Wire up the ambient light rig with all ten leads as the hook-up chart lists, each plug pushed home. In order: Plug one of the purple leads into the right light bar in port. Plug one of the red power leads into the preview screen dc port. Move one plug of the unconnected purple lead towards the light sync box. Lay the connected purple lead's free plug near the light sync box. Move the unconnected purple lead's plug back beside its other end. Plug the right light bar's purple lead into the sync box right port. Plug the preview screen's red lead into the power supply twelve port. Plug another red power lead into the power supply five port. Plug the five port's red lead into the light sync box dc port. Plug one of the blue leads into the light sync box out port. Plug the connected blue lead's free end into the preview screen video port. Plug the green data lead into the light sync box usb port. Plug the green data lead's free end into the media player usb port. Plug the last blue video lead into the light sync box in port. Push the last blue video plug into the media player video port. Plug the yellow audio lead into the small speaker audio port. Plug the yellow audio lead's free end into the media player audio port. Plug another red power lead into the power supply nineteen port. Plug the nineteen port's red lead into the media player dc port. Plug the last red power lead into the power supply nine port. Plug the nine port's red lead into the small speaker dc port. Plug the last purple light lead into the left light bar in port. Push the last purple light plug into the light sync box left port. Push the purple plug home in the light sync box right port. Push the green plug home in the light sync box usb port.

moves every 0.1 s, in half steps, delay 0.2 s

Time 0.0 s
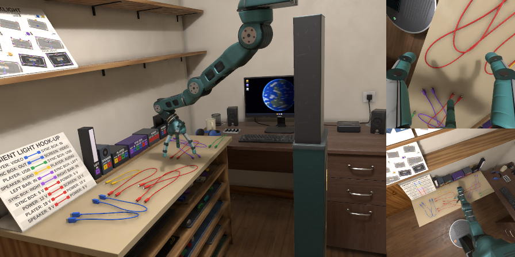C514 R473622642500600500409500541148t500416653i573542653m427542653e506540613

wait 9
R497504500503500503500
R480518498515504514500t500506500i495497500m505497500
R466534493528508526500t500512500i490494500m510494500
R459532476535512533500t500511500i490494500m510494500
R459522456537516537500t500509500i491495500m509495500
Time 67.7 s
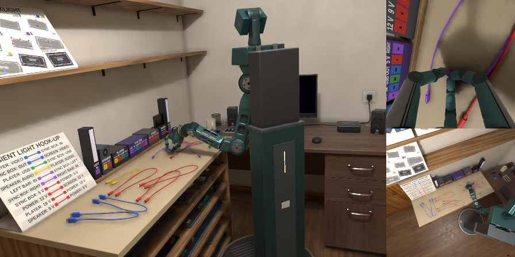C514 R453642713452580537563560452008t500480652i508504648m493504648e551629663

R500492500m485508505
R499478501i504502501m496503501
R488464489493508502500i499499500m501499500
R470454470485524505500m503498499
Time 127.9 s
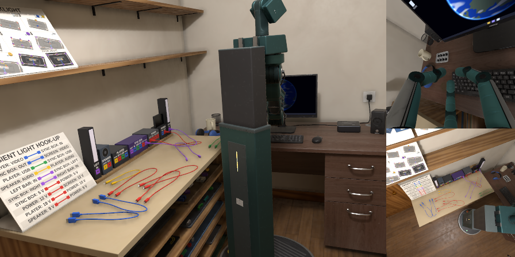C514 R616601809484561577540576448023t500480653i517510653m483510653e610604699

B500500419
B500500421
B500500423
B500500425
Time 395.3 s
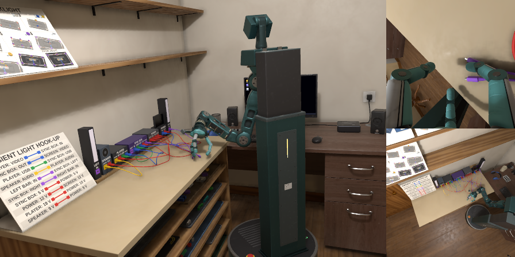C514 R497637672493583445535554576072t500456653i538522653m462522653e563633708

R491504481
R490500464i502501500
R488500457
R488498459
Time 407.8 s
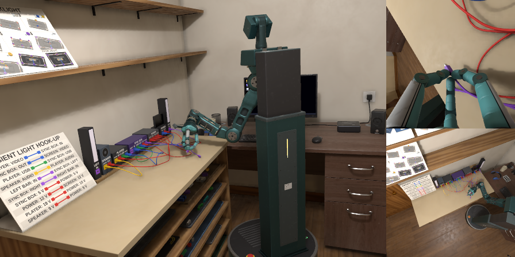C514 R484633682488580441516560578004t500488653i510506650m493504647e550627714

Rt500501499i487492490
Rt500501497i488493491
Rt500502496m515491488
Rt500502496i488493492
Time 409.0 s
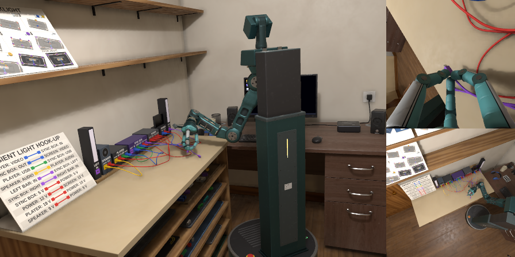C514 R484633682488580441516560578002t500489654i508505649m493504648e550627714

hold
hold
Rt500499498
hold
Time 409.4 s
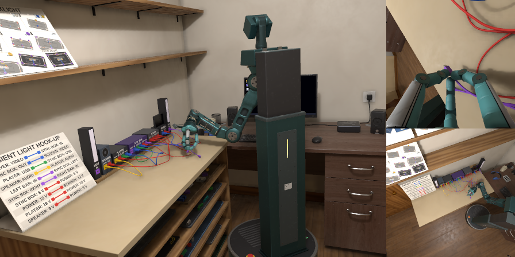C514 R484633682488580441516560578003t500488653i508505649m493504648e550627714

Rt500500498
hold
Rt500501500
Rt500502501
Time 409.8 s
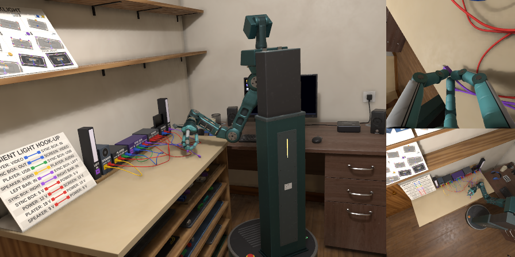C514 R484633682488580441516560578003t500487651i508504649m493504648e550627714

hold
hold
Rt500500501
R494492503499502501500
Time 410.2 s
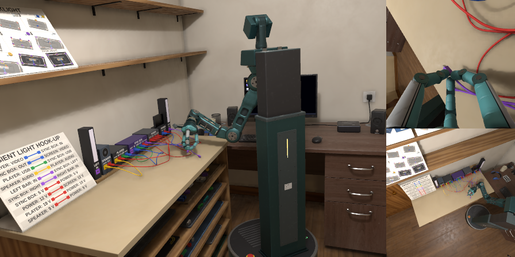C514 R484633682488580441516560578003t500488652i508505649m493504648e550627714

R480460519490512505500t500499500
R465426533482524505500
R458410537480532506500t500499499
R456412536486534506500t500500499
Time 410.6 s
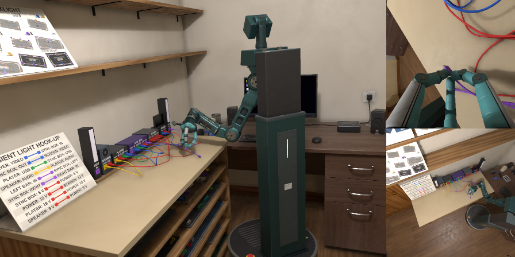C514 R480627685483577438520564574003t500488653i508505649m493504648e549627715

R460426531490532505500
R466444525494528503500
R479472516
R492490506
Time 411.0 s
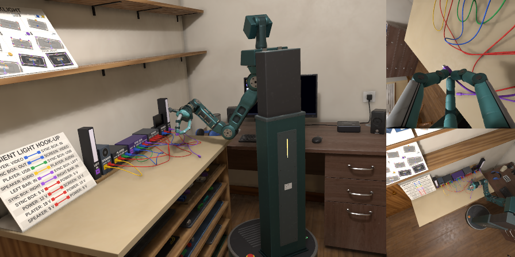C514 R471610692465570437534572561003t500487652i508505649m493504648e545624720

R500500500500502500500
hold
hold
hold
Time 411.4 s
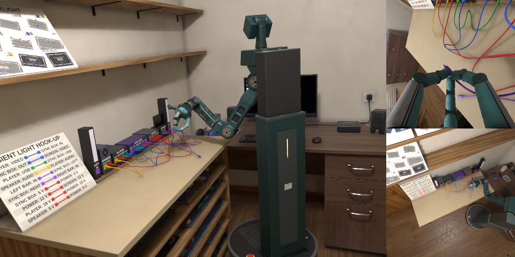C514 R469608694462569439536572559003t500487652i508505649m493504648e544623721

R499500499
B500500499
R500500497 B500500498
R500500497500498500500 B500500496
R500500497 B500500495
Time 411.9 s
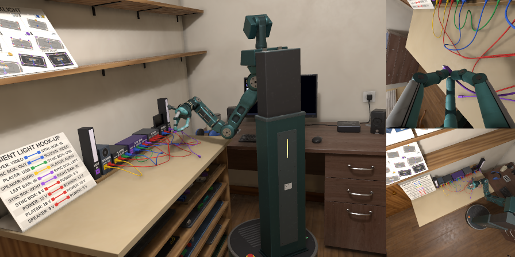C514 R469608693462569439536572559003t500487652i508505649m493504648e544623721

R501500496 B500500494
R501500493500498500500 B500500492
R498500490 B500500491
R498500487500498500500 B500500490
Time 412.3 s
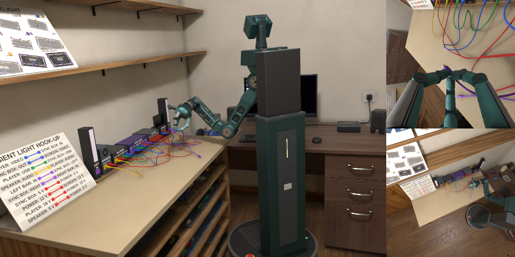C514 R469608694462569439536572559003t500487652i508505649m493504648e545623721

R499500486500496500500 B500500489
R499500483500496500500 B500500488
R498500482500496500500 B500500487
R498500479500494500500 B500500486
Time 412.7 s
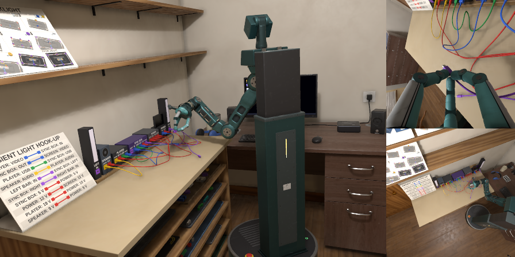C514 R469608695461569439537572559003t500487652i508505649m493504648e545623721

R499498477500494500500 B500500485
R499498475500494500500 B500500484
R499500475499494501500 B500500483
R497500473499494501500 B500500482
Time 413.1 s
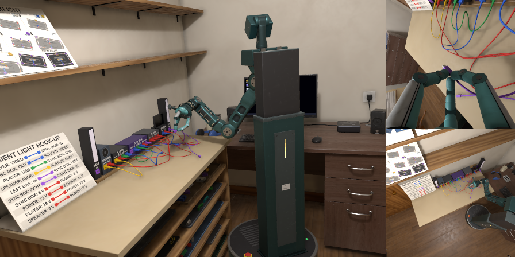C514 R469608696461569439537572559003t500487652i508505649m493504648e545622722

R497500470500494500500 B500500481
R497500470500494500500 B500500480
R497500468500492500500 B500500479
R496500466500492500500 B500500479
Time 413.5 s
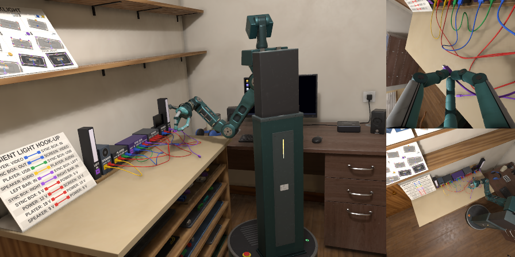C514 R469608697460569440537572558003t500487652i508505649m493504648e546622722

R497498465500492500500 B500500478
R497498465500492500500 B500500478
R497498462500490500500 B500500477
R496500461500490500500 B500500477
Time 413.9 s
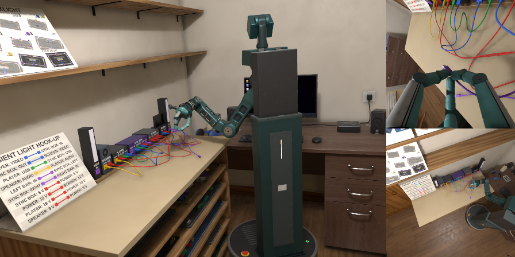C514 R469608697460569440538572558003t500487652i508505649m493504648e547622723

R496500461500492500500 B500500476
R497500459499492501500 B500500476
R497500459499490501500 B500500475
R497500459500490500500 B500500475
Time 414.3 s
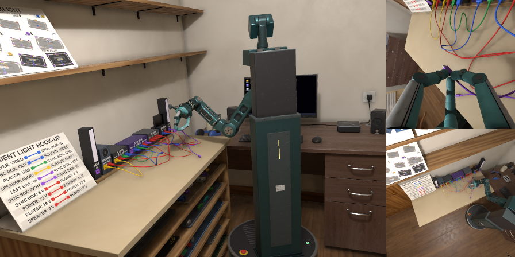C514 R469608698460569440538572558003t500487652i508505649m493504648e547621723

R497500459500490500500 B500500475
R497500456500490500500 B500500475
R495500455500490500500 B500500475
R495500458500490500500 B500500475
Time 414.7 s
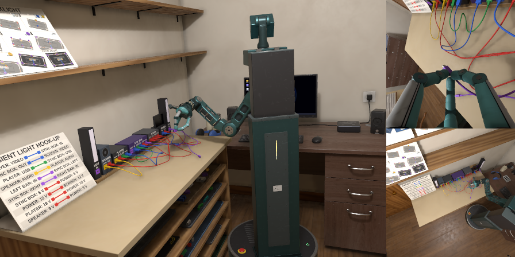C514 R469608698459569440538572558003t500487652i508505649m493504648e548621723

R495498458500490500500 B500500475
R497498456500490500500 B500500475
R497500456500490500500 B500500476
R495500458500490500500 B500500476
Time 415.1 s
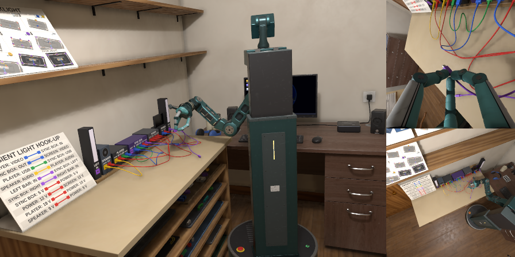C514 R469608698460569440538572558003t500487652i508505649m493504648e549620723

R495500458500490500500 B500500476
R497500459500490500500 B500500476
R497500459499490501500 B500500477
R497500459499490501500 B500500478
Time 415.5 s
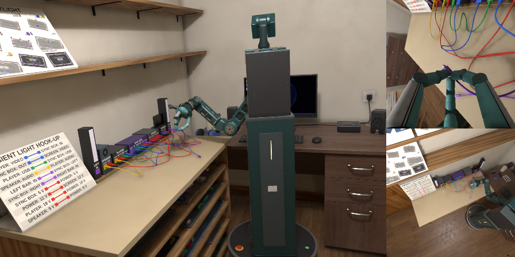C514 R469608698460569440538572558003t500487652i508505649m493504648e549619723

R497498459500490500500 B500500479
R496498461500492500500 B500500479
R496500463500492500500 B500500479
R497500465500492500500 B500500480
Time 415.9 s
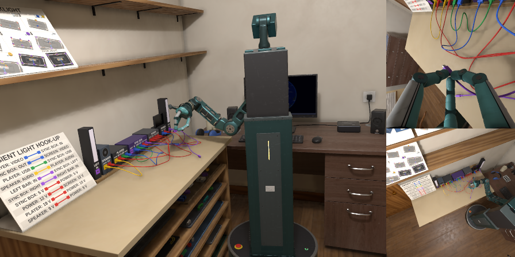C514 R469608697460569440537572558003t500487652i508505649m493504648e549619723

R497498465500492500500 B500500481
R497500465500492500500 B500500482
R497500468500492500500 B500500483
R499500469500492500500 B500500484
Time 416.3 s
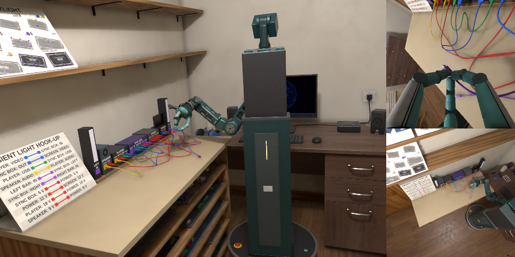C514 R469608696460569440537572558003t500487652i508505649m493504648e550618723

R499500469500492500500 B500500485
R497500470500494500500 B500500486
R497498473500494500500 B500500487
R498498476500494500500 B500500488
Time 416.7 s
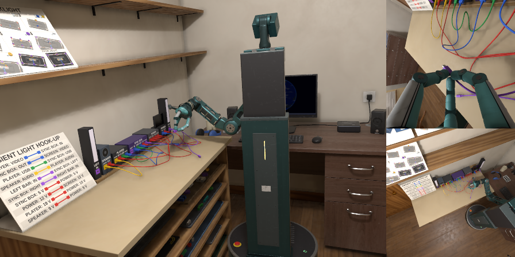C514 R469608696461569439537572559003t500487652i508505649m493504648e550617722

R498500479500496500500 B500500489
R499500480500496500500 B500500490
R499500480500496500500 B500500492
R499500483499496501500 B500500493
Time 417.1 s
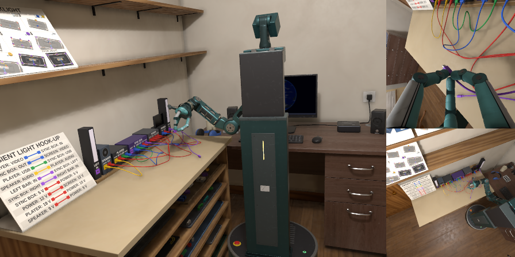C514 R469608695461569439537572559003t500487652i508505649m493504648e550617722

R499500486499496501500 B500500494
R499500486500496500500 B500500495
R500498489 B500500497
R500500492500498500500 B500500498
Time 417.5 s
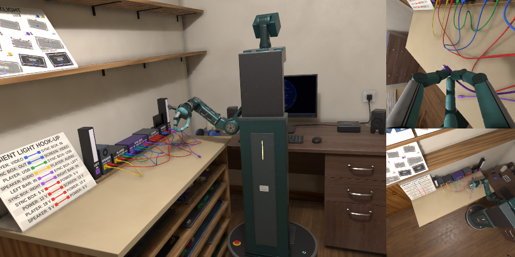C514 R469608694461569439536573559003t500487652i508505649m493504648e550617721

R500500494
R500500494
R500498494500498500500
R500500497
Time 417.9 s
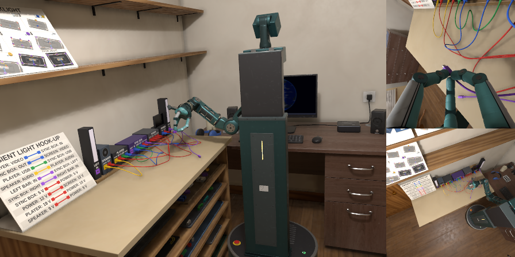C514 R469608693462569438535572559003t500487652i508505649m493504648e550617721

hold
hold
hold
B499500500
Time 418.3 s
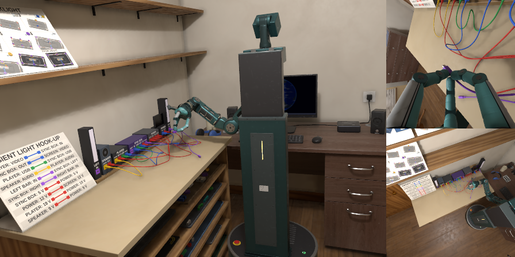C514 R469608692462569438535572560003t500487652i508505649m493504648e549616721

B494500500
B486500500
B478500500
B470500500
B463500500
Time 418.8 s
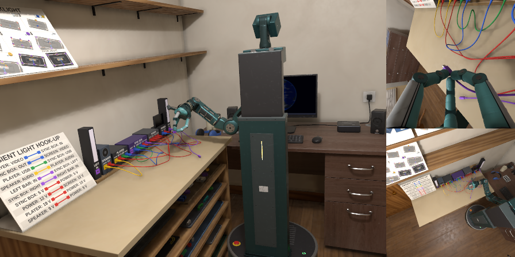C514 R468608690462569438535573559003t500487652i508505649m493504648e548616718

B456500499
B450500499
B445500500
B440500500
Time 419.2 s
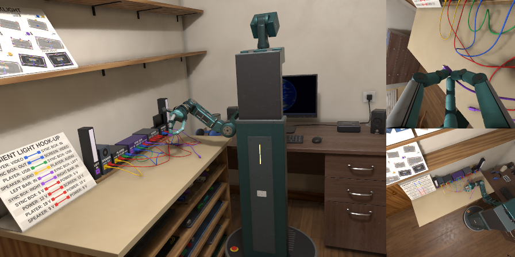C514 R462608675462569438535573559003t500487652i508505649m493504648e543616704

B436500500
B433500499
B431500499
B429500500
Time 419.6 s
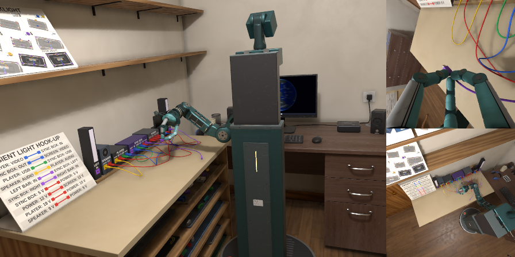C514 R453608651462569438535573559003t500487652i508505649m493504648e534616680

B428500500
B429500500
B430500499
B432500499
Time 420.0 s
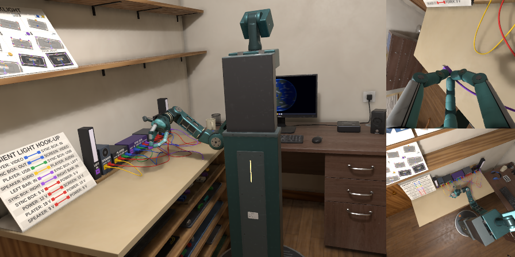C514 R442608623462569438535572559003t500487652i508505649m493504648e522616652

B434500500
B438500500
B443500500
B448500499
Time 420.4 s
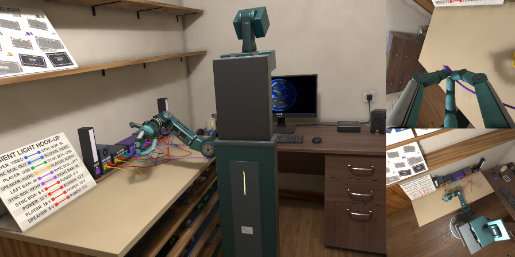C514 R431608595462569438535572559003t500487652i508505649m493504648e512616624

B454500500
B461500500
B468500500
B475500500
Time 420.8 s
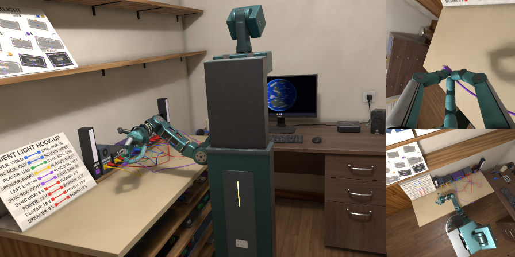C514 R422608574462569438535572559003t500487652i508505649m493504648e503616602

B482500500
B490500500
B497500503
B500500514
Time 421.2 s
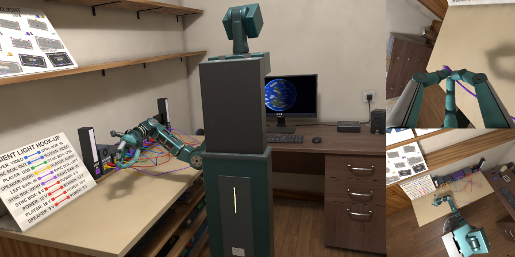C514 R418608563462569438535572560003t500487652i508505649m493504648e499616592

B501500531
R500500497 B501500548
B500500560
R498500496 B500500567
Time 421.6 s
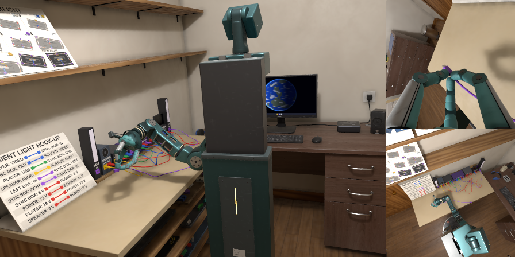C514 R418608558465569437532573561003t500487652i508505649m493504648e497616589

B500500567
B500500564
B500500556
B500500543
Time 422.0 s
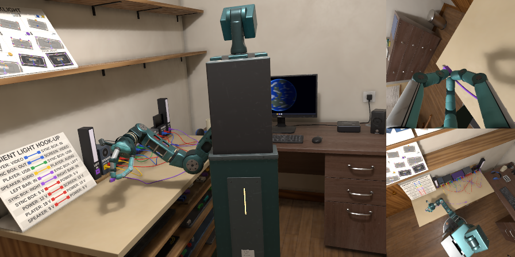C514 R420608533478569431520572566003t500487652i508505649m493504648e492616579

B500500527
hold
R502500504
hold
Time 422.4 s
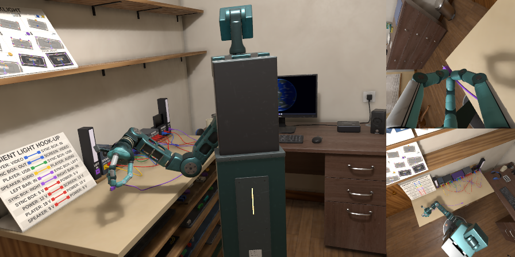C514 R424608516487569429511572568003t500487652i508505649m493504648e489616572

hold
hold
R496500504499502501500
R469500528494516516500
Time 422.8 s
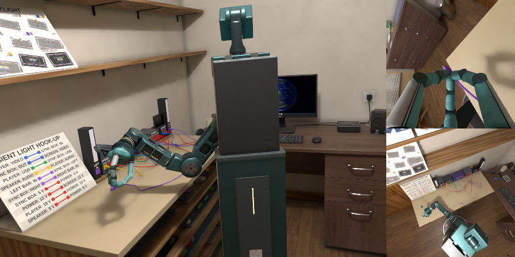C514 R424608517487569429511572568003t500487652i508505649m493504648e489616572

R440502553486530530500
R433502564485536537500
R443502562487538537500
R453502557492540539500
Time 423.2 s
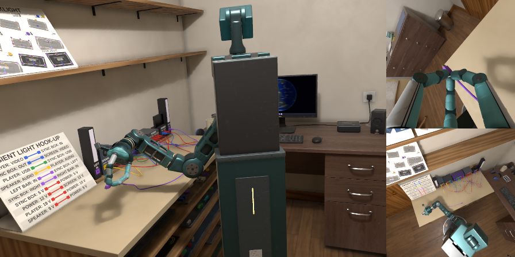C514 R417608522472563428510577563003t500487652i508505649m493504648e492619575

R458504557494542538500
R464506559496542537500
R467510562499544537500
R474510563503546532500
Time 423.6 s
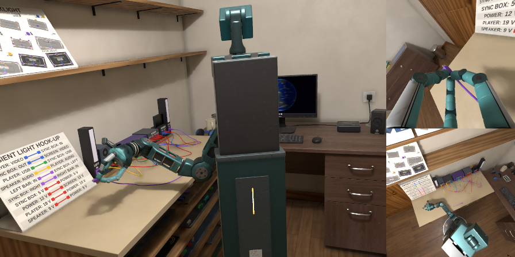C514 R405608536436545437504584555003t500487652i508504649m493504648e502625578

R480508563505546530500
R484508562510548528500
R486510563514550524500
R489512566519550518500
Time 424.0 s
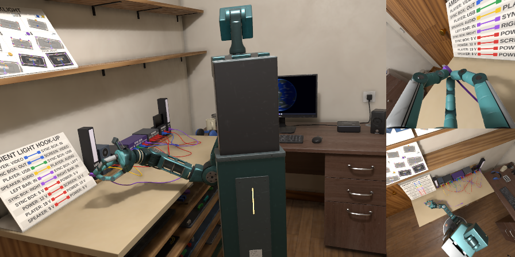C514 R398609550410526464502584555003t500487652i508504649m493504648e512630577

R490514567522546515500
R491516565526544510500
R493516561527546506500
R493516561528544502500
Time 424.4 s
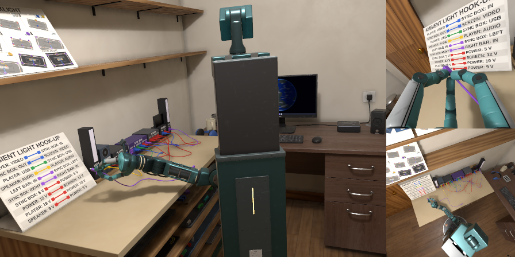C514 R395611566401514501511577563003t500487652i508504649m493504648e518632575

R494518560528540496500
R496512543520530496500
R497506521511520497500
R498502514506516497500
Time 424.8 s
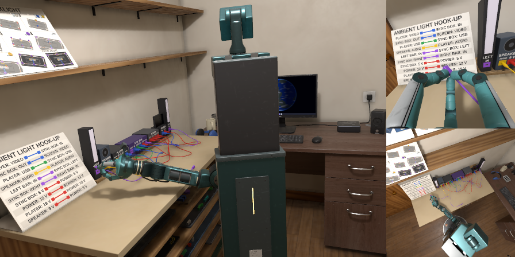C514 R393615580406509534532563571003t500487652i508504649m493504648e518632574

R499502513503514497500
R499508513504512496500
R498510511505512494500
R498506511504514496500
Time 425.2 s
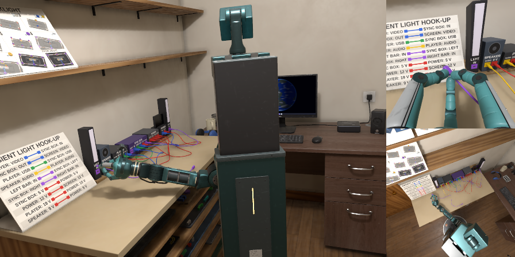C514 R393616585412509547543558569003t500487652i508504649m493504648e516632573

R499502513504514498500
R499502513504514498500
R497510524508520494500
R493520543519530485500
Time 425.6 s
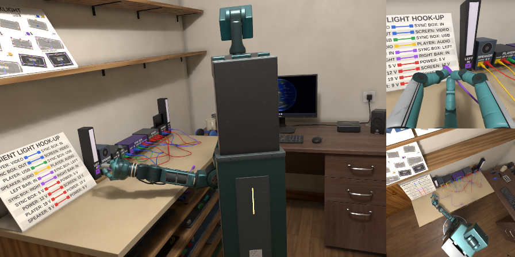C514 R393617588417510555551554566003t500487652i508504649m493504648e515631573

R491528557527536476500
R488532560527538471500
R483534563526536466500
R477538563524530459500
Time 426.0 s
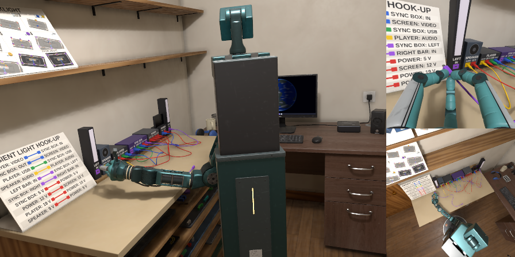C514 R392621597432509572569540560003t500487652i508504649m493504648e509629572

R474536555517524464500
R475528539507514474500
R479522529502506483500
R480522525499504486500
